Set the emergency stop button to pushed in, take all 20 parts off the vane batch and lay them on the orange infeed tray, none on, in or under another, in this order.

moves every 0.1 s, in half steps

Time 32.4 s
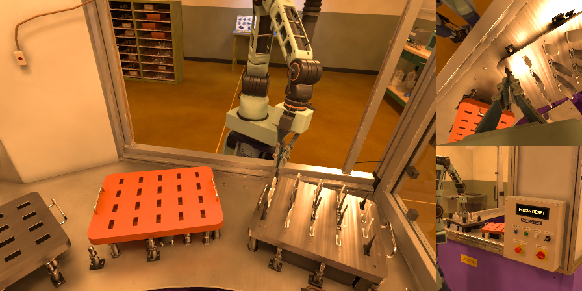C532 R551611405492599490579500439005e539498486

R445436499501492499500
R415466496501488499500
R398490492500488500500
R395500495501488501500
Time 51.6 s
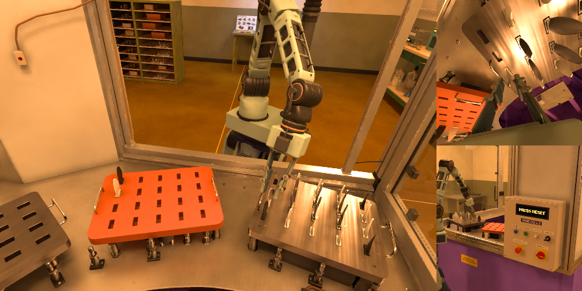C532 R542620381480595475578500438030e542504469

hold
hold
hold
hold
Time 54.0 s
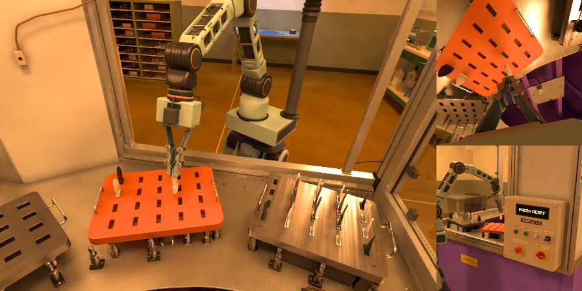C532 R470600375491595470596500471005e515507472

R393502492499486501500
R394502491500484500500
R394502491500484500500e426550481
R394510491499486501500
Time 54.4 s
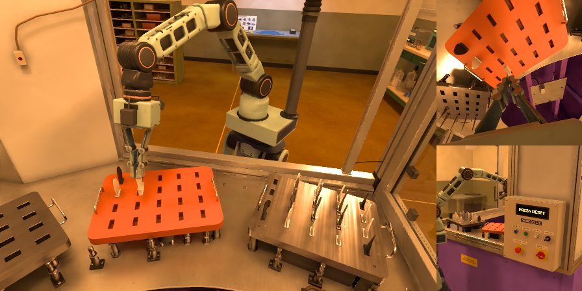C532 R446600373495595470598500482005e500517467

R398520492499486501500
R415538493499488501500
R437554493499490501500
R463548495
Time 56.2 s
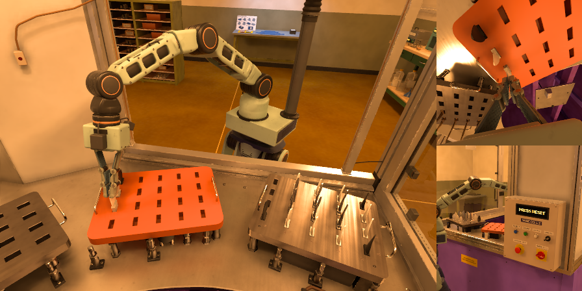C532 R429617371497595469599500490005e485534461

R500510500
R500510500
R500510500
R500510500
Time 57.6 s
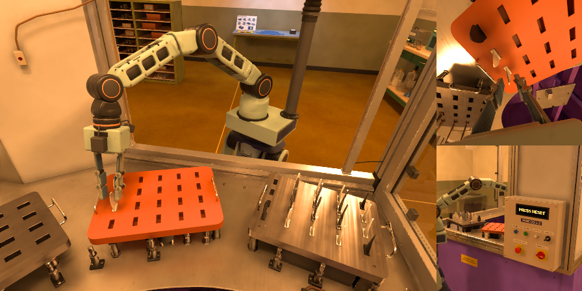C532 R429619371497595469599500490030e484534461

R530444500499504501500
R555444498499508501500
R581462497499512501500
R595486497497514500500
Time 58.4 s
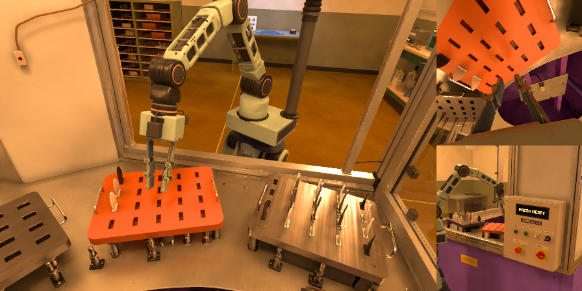C532 R465608370489593465596501472030e508512468

R602500496499516501500
R603500498497516500500
R602500496496516501500
R599500496497516503500
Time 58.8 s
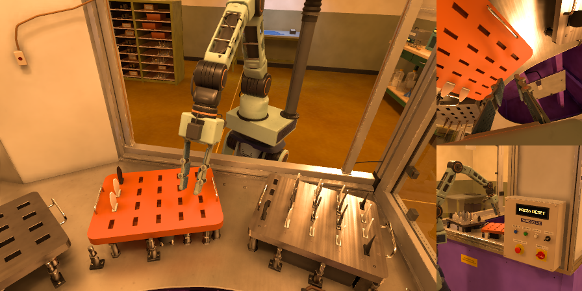C532 R488608370483592464592501460030e522506470

R602500496499514501500
R602500496497514500500
R601500498497516500500
R603500498496516501500
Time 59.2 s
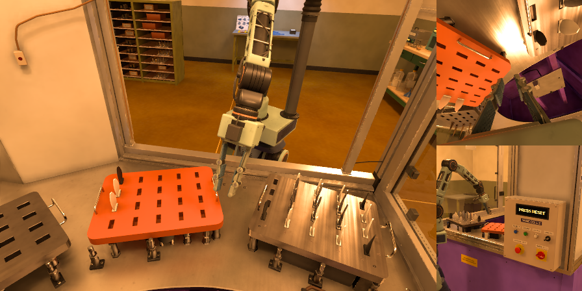C532 R508608369479591464587501451030e534503471

R601500498497516503500
R599502496499516501500
R594508496497514500500
R578514497496512501500
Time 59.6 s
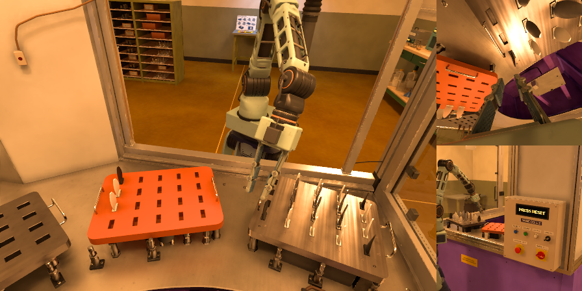C532 R530609368474590465581501441030e544503470

R552520498497508500500
R527522500
R507514499
R500504500500500500500
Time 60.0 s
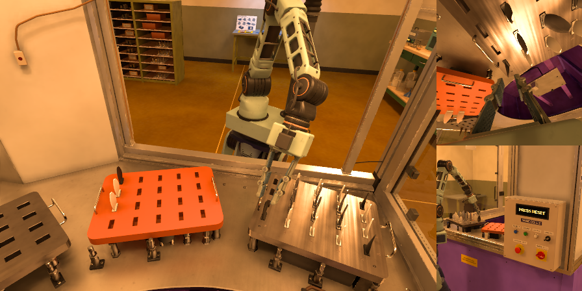C532 R537612368473590465579500438030e548504468

hold
R500500500
R500502500
R500518500
R500534500
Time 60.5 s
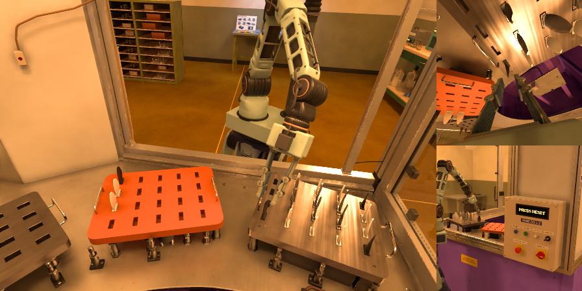C532 R537614368472589465579500438030e548505467

R500536500
R503528500
R501516501
hold
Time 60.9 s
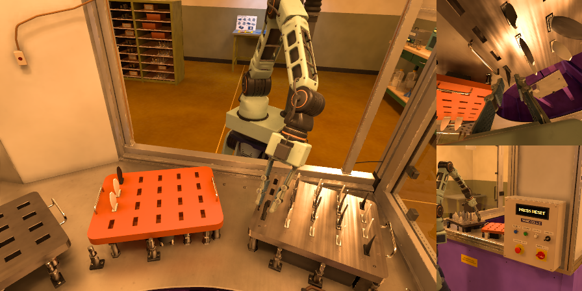C532 R537620368472590465579500438030e549507465

hold
R500498500500500500470
hold
hold
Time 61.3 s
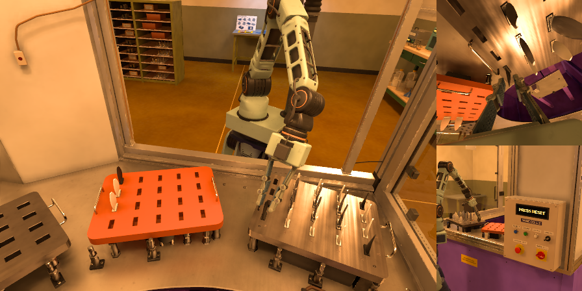C532 R537620368472590465579500438019e549506465

hold
hold
hold
hold
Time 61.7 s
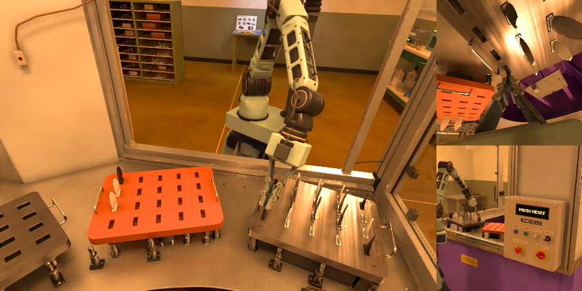C532 R537620368472590465579500438005e549506465

hold
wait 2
R500478500
R497452500
R489426499
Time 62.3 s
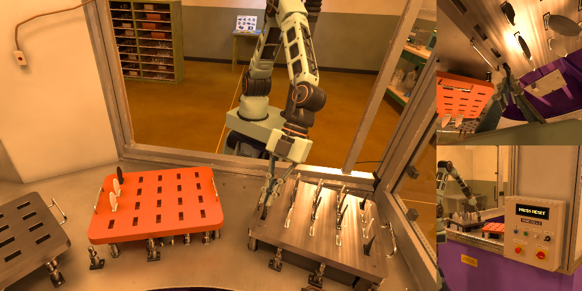C532 R537615368472589465579500438004e548505467

R476418497500496500500
R444438494501490499500
R411466491501486499500
R393490489500484500500
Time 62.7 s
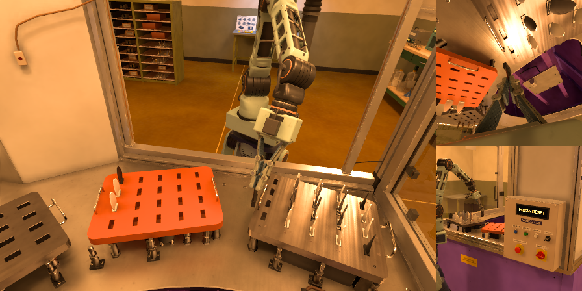C532 R525602367475590464583500444004e542502473

R392498488499484501500
R394502488499484501500
R393502489500482500500
R393502489500482500500
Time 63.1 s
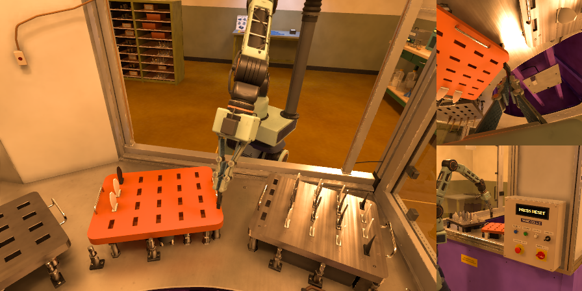C532 R502602364480590461589500455004e532503471

R391500491500484500500
R393502489499484501500
R394502488499482501500
R394500488500482500500
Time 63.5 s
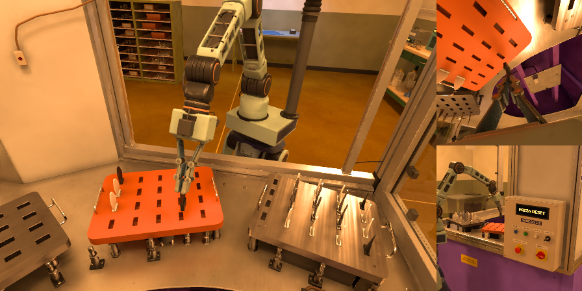C532 R478602362485590458594500466004e518508468

R393500489500482500500
R394502491499484501500
R391502491499484501500
R393506489499482501500
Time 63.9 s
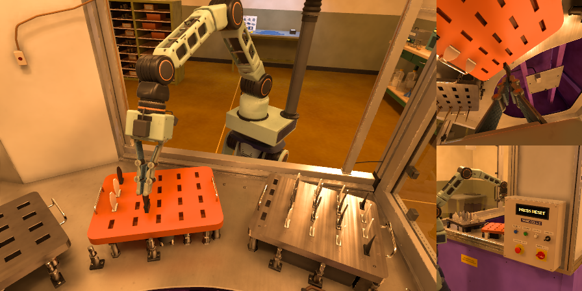C532 R454602360491590457598500479004e502517464

R394512488499484501500
R409528489499486501500
R428540492499488501500
R456540494
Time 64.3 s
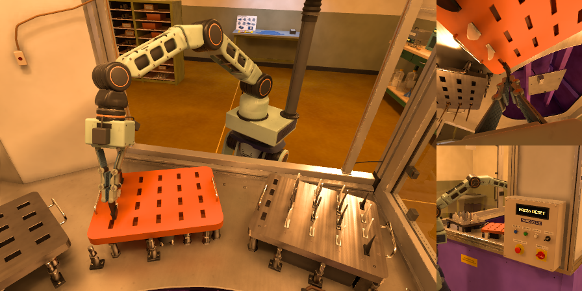C532 R434608358496590456600500490004e488533459

R482532498
R499516499499500501500
hold
hold
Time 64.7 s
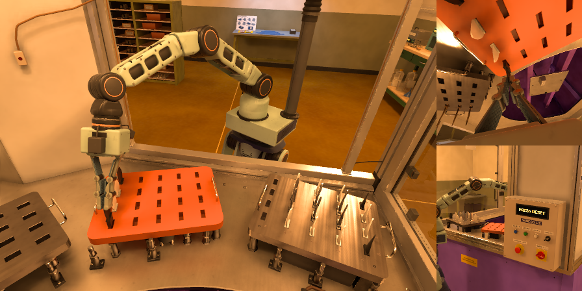C532 R431613357496589455600500491004e486535459

hold
R500500500
hold
R500502503500502500500
R500504503
R500508500500502500500
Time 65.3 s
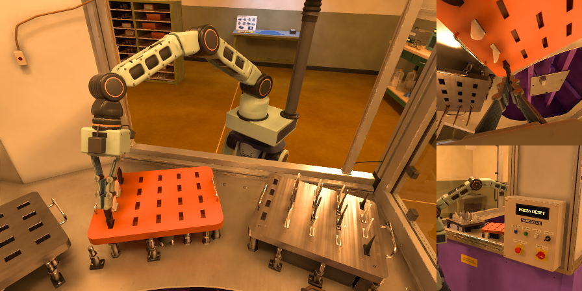C532 R431613358495589455600500490004e486535459

R500512500
R500512500
R501510501
R501510501
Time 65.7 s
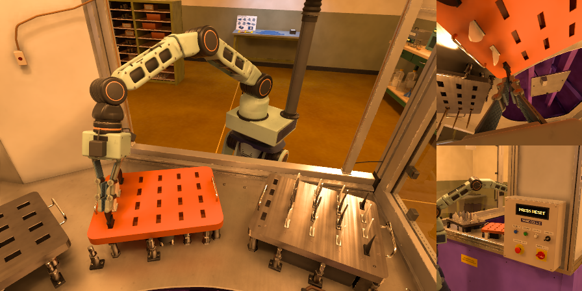C532 R431615358495589456599500490004e485535459

R500510500
R500510500
R500510500
R500510500
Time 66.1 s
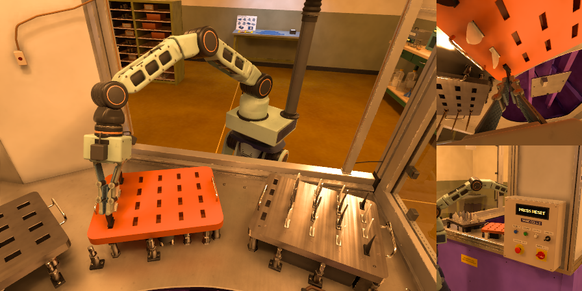C532 R432618358495589456599500490004e485536459

R500510500
R500508500
R499504501500500500524
R499502501
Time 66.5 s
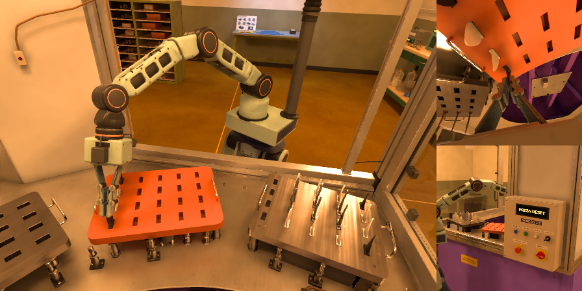C532 R431620358495589456599500490008e485537458

R500502500
hold
hold
hold
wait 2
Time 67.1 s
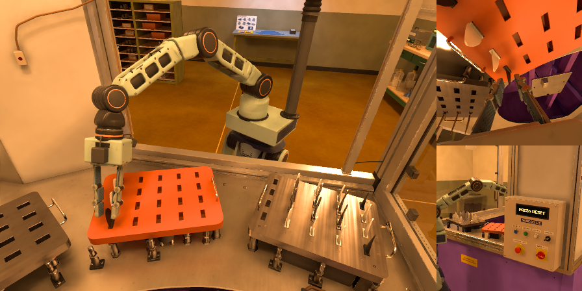C532 R431620358495589456599500490030e485537458

R500478500
R501452501
R511426503501502499500
R525416507
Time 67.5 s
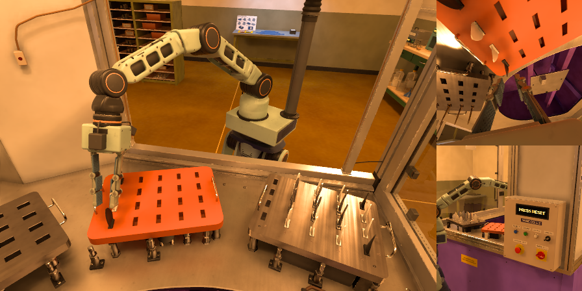C532 R433608358495590456599500489030e487533459

R556434517504506499500
R586468527506510497500
R600488530506512497500
R605496532509512498500
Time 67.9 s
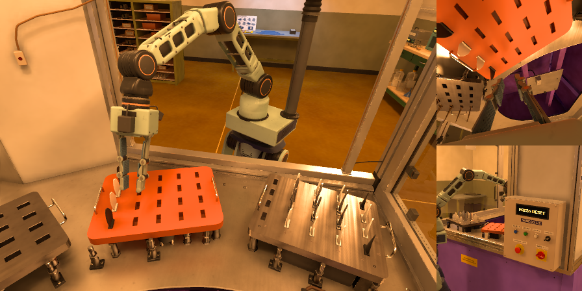C532 R452601364493591460598499481030e499519465

R602500532510512496500
R602500529507512496500
R602500532507512496500
R605500535510512496500
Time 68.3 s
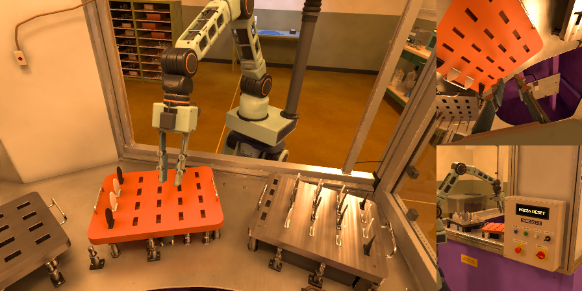C532 R475601371492593465596498472030e513508471

R605500532510512496500
R603500530507512496500
R603500530507512496500
R603500530510512496500
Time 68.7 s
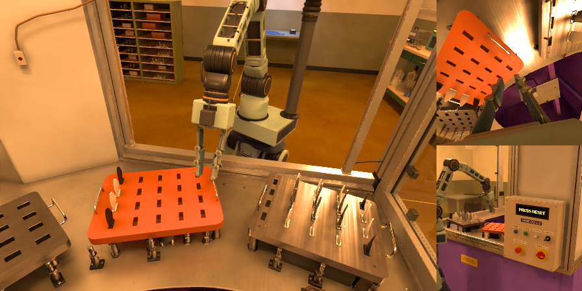C532 R495601377491595470593498464030e525502476

R603500530510512496500
R603500530507512496500
R603500533507512496500
R605500532509512495500
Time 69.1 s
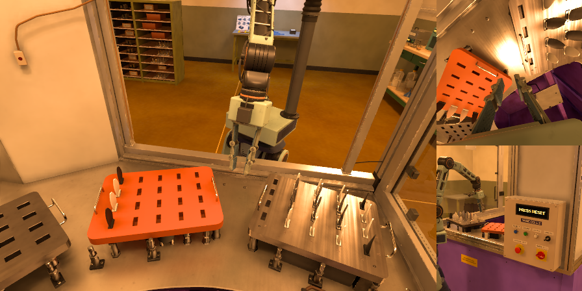C532 R521601385491597477589498454030e534499481

R603500530510512496500
R603500530507512496500
R603500530507512496500
R603500530507512496500
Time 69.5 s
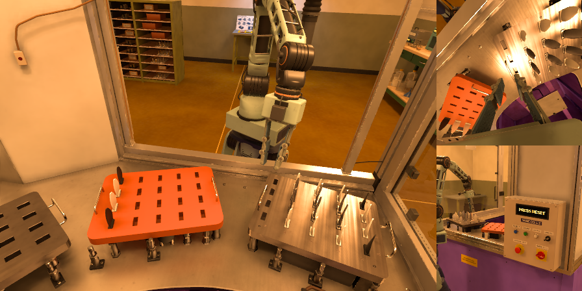C532 R544601392491598484584499446030e540498484

R603504530507512496500
R602510532507512496500
R585528525507510496500
R564546517506506497500
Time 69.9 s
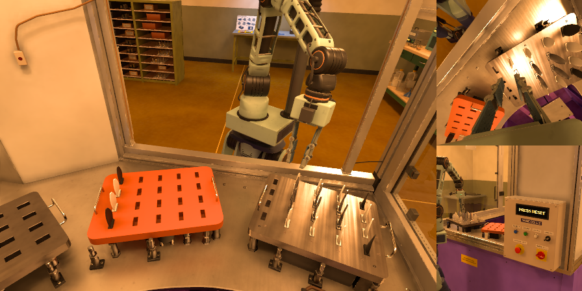C532 R562604397492599489580500440030e544499482

R539548510503504497500
R515536505501502499500
R501518501
hold
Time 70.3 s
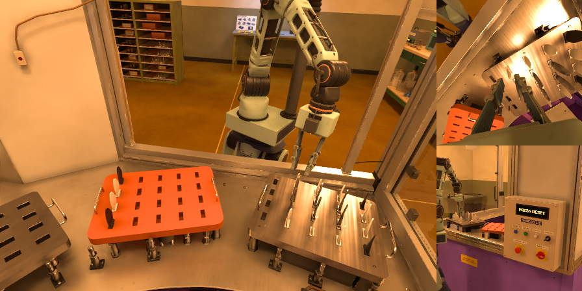C532 R568612399492599491578500438030e545500478

R500500500
hold
R500504500
R499520499
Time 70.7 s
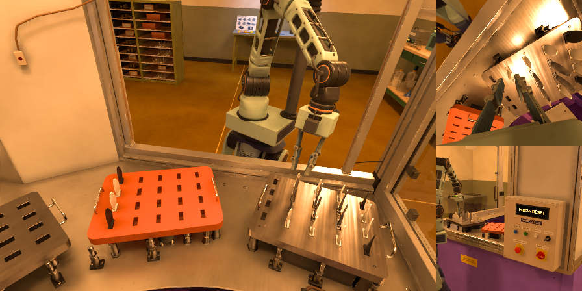C532 R568613399493599491578500438030e545500478

R499536499
R500538500
R500530500
R500516500
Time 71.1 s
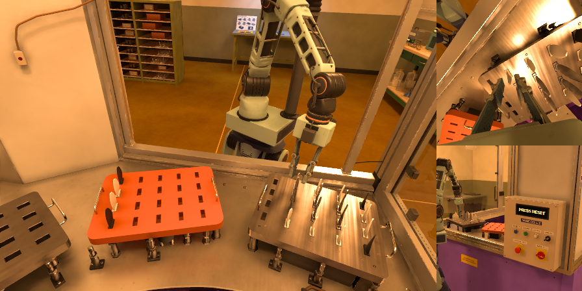C532 R567620399492599491578500438030e545502474

hold
hold
R500500500500500500470
R500500500
hold
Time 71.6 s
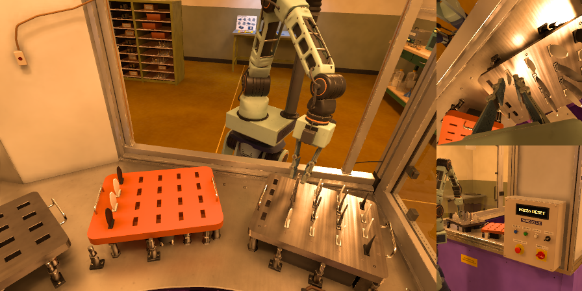C532 R567620399493599491578500438025e546502473

hold
hold
hold
hold
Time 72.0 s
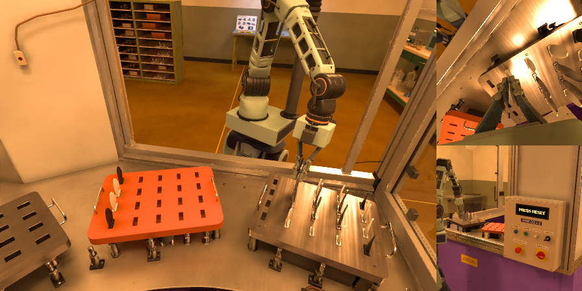C532 R567620399493599491578500438005e545502473

hold
R500478500
R499452501
R490426501500498500500
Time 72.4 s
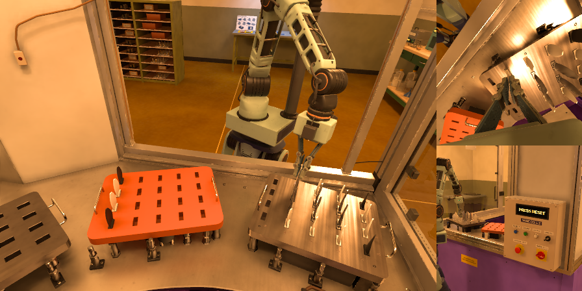C532 R567615399493599491578500438005e545501476

R476416500500496500500
R445438502500492500500
R412466501500490500500
R395488503501488499500
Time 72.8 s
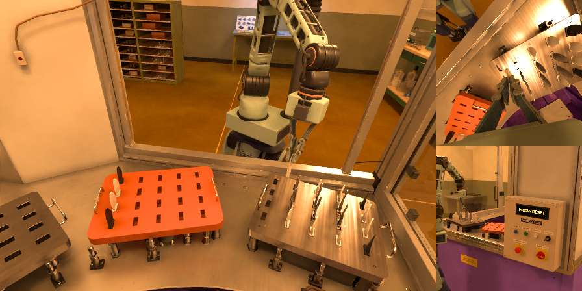C532 R556602399493599490582500442005e542498485

R392498503501486501500
R392502503501486501500
R395502503500486500500
R395500503500486500500
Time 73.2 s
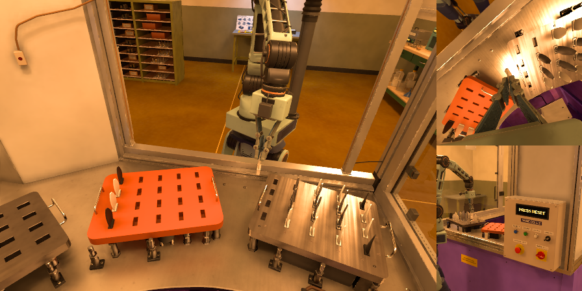C532 R535602400495599490587499450005e538497488

R395500503500486503500
R394500502500488503500
R392502503500488500500
R392502503500486500500
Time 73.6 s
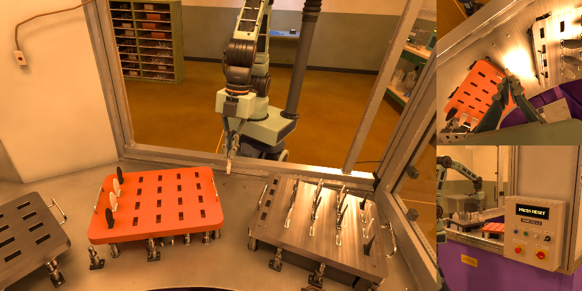C532 R508602400496599489592499461005e533498486

R395500503500486503500
R397500502499486501500
R395500503500486500500
R391502505500486500500
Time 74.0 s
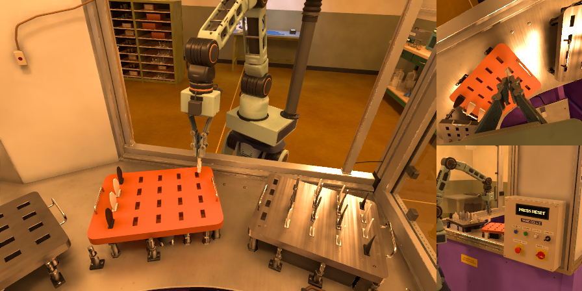C532 R485602401497599489596499471005e525500482

R394502502499486501500
R394500502500486503500
R394500502500488503500
R394506502499488501500
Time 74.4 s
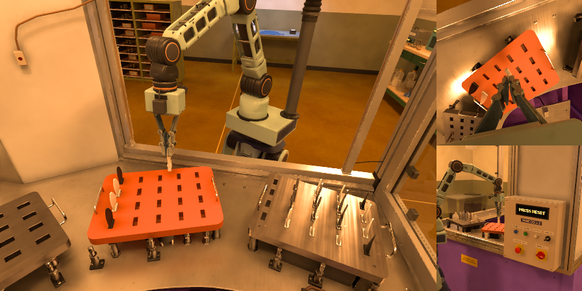C532 R464602402498599489598500480005e513506476

R395512503500486500500
R408528503500488500500e436540483
R428542501499492501500
R457540501
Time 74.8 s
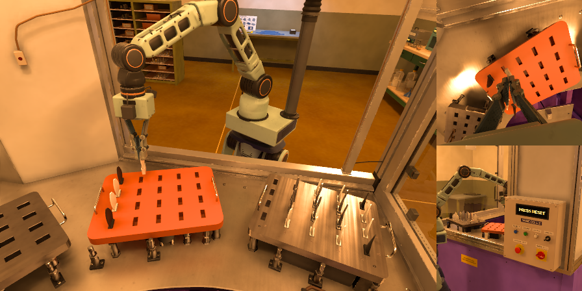C532 R442607402500599489599499489005e499514472

R483530499500498503500
R497516500
hold
hold
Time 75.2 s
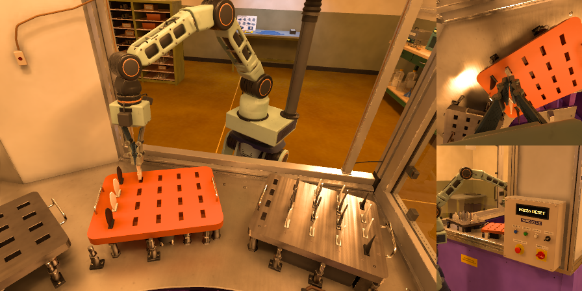C532 R438613402499599488600500491005e497516471

hold
R501500499
R501502499
R501504499
R501506499
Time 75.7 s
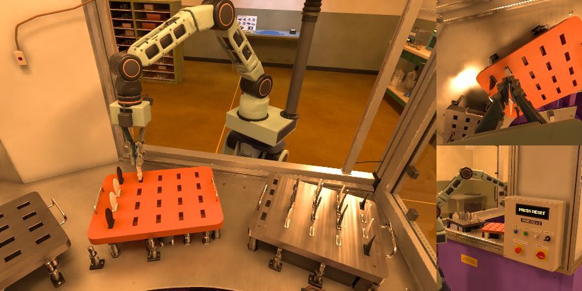C532 R439613402499599488600500491005e497516471

R501508499
R500510500
R500512500
R500512500
